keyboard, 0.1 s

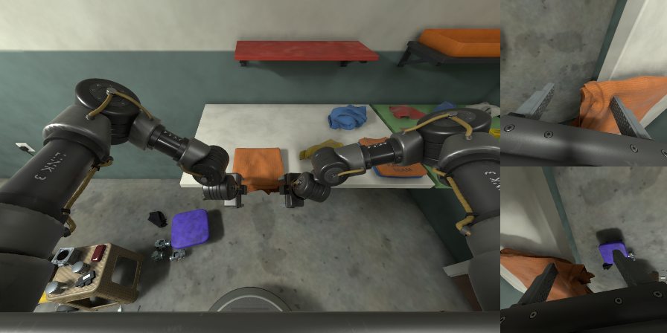R 125 591 386, -23 84 48, 0 50 -87, 90. L -35 587 384, 24 85 48, 0 -49 87, 90. Base. Head 0 49. Camera 1392, 0 75 66, 100 0 0

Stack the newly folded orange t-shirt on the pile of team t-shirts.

R> i1 j1 L> w1 i1
